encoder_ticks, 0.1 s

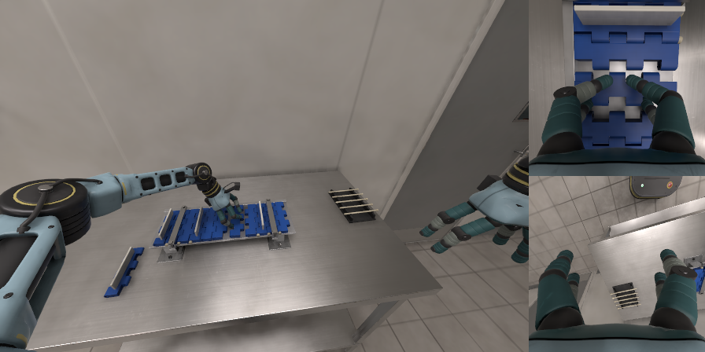R joints 111 76 -86 109 -76 112 127, 403 -350 278, 0 0 -100, 0 100 0, 112, tips 19 -66 131, 19 66 131, -19 66 131, -19 -66 131. L joints 96 41 -115 71 -54 56 -149, 593 190 73, 12 -44 -89, -97 -26 0, 16, tips 19 19 128, 19 -13 127, -19 -41 131, -19 42 131. Torso joints 756. Base. Camera 141 12 575, 82 12 -56, 14 -99 0
3314,2907,1074,3291,1183,3317,3489,112,19,-66,131,19,66,131,-19,66,131,-19,-66,131,3145,2515,741,2858,1432,2680,358,16,19,19,128,19,-13,127,-19,-41,131,-19,42,131,756,0,0,2048

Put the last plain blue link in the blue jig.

3313,2905,1073,3288,1182,3317,3488,112,19,-66,131,19,66,131,-19,66,131,-19,-66,131,3139,2498,744,2842,1435,2681,359,16,19,19,128,19,-13,127,-19,-16,127,-19,16,127,756,0,0,2048
